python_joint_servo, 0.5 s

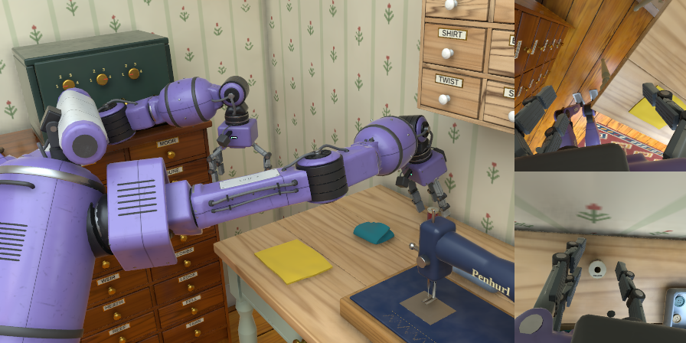R joints 82 100 -48 48 90 -71 29, 606 -784 54, 22 -30 -93, -81 -59 0, 58. L joints 141 14 -68 66 -84 101 -96, 546 -270 137, 0 0 -100, 0 -100 0, 128. Torso joints 209. Camera -704 -678 714, 88 26 -39, 25 -97 -7
right.servo_j([1.432, 1.752, -0.832, 0.842, 1.579, -1.237, 0.508])
right.gripper.move(0.058)
left.servo_j([2.469, 0.245, -1.189, 1.148, -1.474, 1.763, -1.680])
left.gripper.move(0.128)
torso.move(0.209)

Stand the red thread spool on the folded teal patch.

right.servo_j([1.409, 1.754, -0.835, 0.855, 1.587, -1.209, 0.519])
right.gripper.move(0.023)
